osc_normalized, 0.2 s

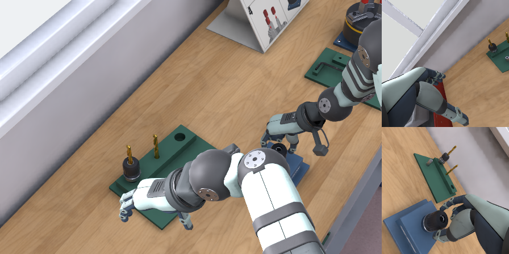R 396 -409 96, 1 0 -100, 100 0 1, 26, tips 4 12 105, 22 63 106, 6 37 58, -8 34 53. L 509 -18 347, 0 0 -100, -100 0 0, 81, tips 13 10 103, 18 -89 104, 3 -89 105, -11 -90 102. Base. Camera 258 470 1229, 23 -59 -77, -94 -35 -1

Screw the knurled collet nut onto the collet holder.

[0.000, 0.000, 0.000, 0.000, 0.000, 0.000, 0.61, -0.006, 0.030, -0.005, 0.013, -0.026, -0.005, 0.000, 0.000, 0.000, 0.000, 0.000, 0.000, 0.000, 0.000, 0.000, 0.000, 0.000, 0.000, -1.00, 0.000, 0.000, 0.000, 0.000, 0.000, 0.000, 0.000, 0.000, 0.000, 0.000, 0.000, 0.000, 0.000, 0.000, 0.000]
